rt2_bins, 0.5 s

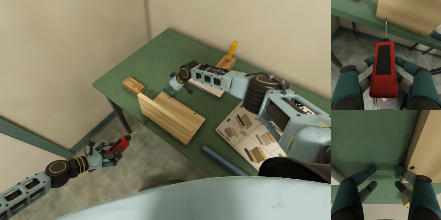R 625 -157 23, 33 27 -91, -63 78 0, 39, tips 19 -28 131, 19 26 131, -19 28 131, -19 -28 131. L 344 161 9, 36 -74 -57, -72 -61 33, 34, tips 19 23 129, 19 -28 131, -19 -24 130, -19 23 130. Base. Head -12 59. Camera 120 -14 668, 50 -11 -86, -21 -98 0

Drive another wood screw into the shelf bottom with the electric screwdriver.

0 128 128 128 128 128 128 158 128 128 128 128 130 128 128 128 128 128 128 128 134 122 128 126 127 126 210 128 128 128 128 128 128 128 128 129 128 128 128 128 128 128 128 128
